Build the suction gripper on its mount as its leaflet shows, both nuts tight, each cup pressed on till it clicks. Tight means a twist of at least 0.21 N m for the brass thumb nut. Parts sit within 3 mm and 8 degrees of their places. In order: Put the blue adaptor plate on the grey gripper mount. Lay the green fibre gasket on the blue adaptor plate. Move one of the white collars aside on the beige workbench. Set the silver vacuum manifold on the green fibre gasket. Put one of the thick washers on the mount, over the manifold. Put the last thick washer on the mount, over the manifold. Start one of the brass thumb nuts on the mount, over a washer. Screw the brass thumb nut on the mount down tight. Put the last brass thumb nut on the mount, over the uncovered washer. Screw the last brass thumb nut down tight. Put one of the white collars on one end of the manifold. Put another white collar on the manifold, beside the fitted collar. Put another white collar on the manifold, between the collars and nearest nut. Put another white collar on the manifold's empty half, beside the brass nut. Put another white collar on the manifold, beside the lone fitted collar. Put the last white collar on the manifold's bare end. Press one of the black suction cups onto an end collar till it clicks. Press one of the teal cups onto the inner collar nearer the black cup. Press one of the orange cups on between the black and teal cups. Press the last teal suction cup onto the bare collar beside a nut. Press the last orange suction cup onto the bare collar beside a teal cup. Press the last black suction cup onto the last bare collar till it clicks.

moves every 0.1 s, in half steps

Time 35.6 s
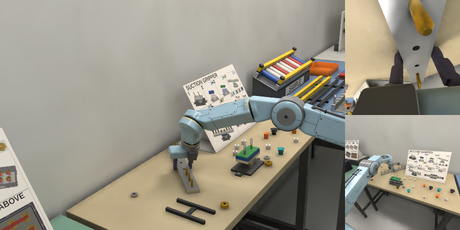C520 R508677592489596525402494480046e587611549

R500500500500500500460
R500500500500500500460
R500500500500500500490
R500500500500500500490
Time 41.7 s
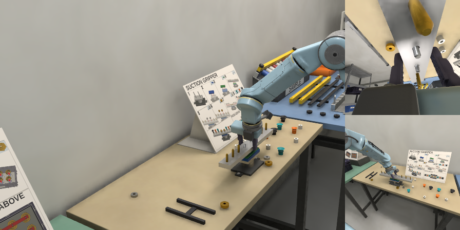C520 R568658588511596525418494557044e617561538

R499506498
R500508500
R500508500
R500504500
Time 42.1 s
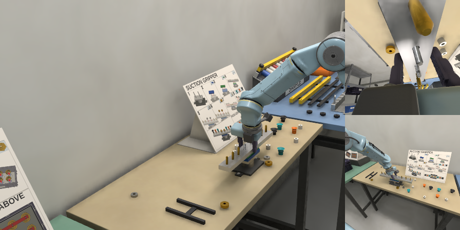C520 R568661588511596525418494557044e616562539

hold
hold
R500502500500500500515
R500502500500500500506
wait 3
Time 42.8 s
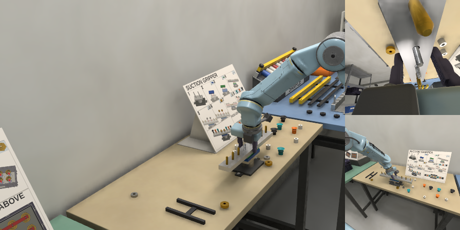C520 R568661588511596525418494557048e616562539

hold
hold
R502500499
R502490499
R502472499
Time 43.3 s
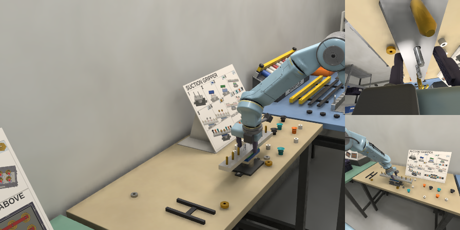C520 R568661587510596525418494557050e617561538

R504452502498504501500
R508436504495514504500
R515442506488532510500
R521466509480552517500
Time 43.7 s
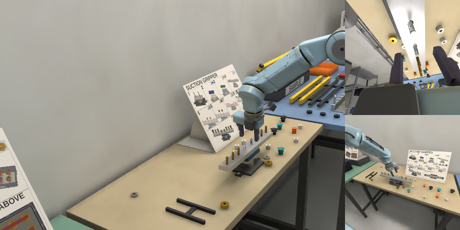C520 R570648588509598520426493567050e623557538

R526490515478564524483
R525500518479568528500
R525504518482568531500
R524508519486568533500
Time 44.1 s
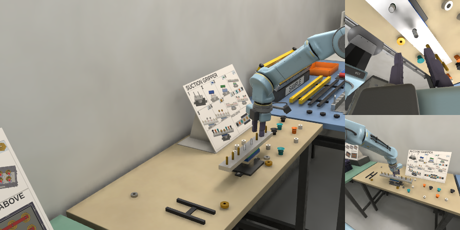C520 R575647591494600503469495595033e630555543

R525510521491568533500
R526512522496568535500
R526522525501568536500
R526532525505566535500
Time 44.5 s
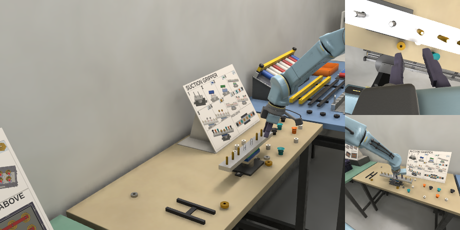C520 R581651596470595509522498598033e638551544

R522542520506556529500
R517552517508544522500
R512558514507534515500
R511554509506522510500
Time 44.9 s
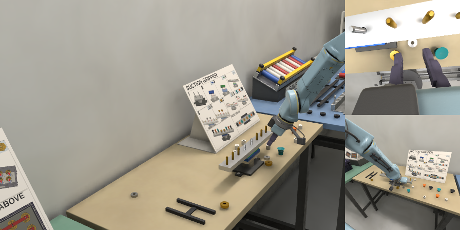C520 R585662600460588526555500584033e642553552

R507542505504510505500
R501528502
hold
hold
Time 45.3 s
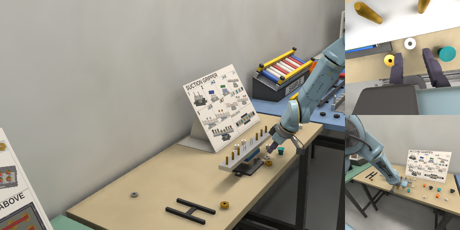C520 R585668601460587529558500581033e644557559

hold
R498502501
R497510503
R493518504
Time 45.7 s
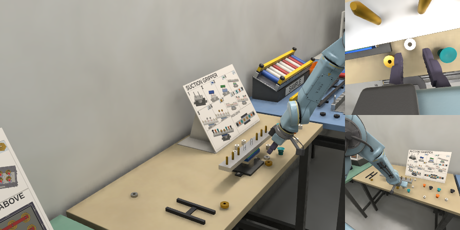C520 R585670601460587529558500581033e644557560

R491522505
R488520505
R490520506
R490520506
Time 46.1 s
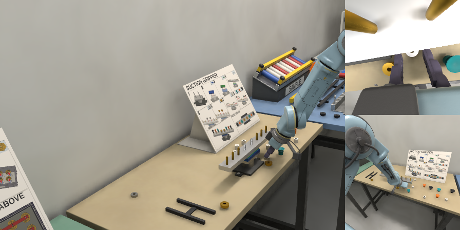C520 R583674602460587529558500581033e642561564

R492518506
R494514508500500500493
R498510507
R502504506
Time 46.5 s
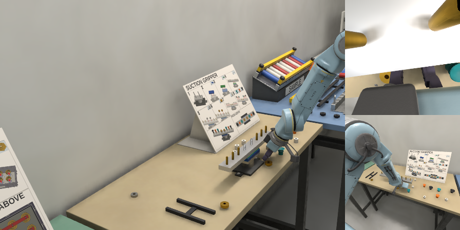C520 R582677604460587529558500581026e640564567

hold
R501500502
R500500500500500500474
hold
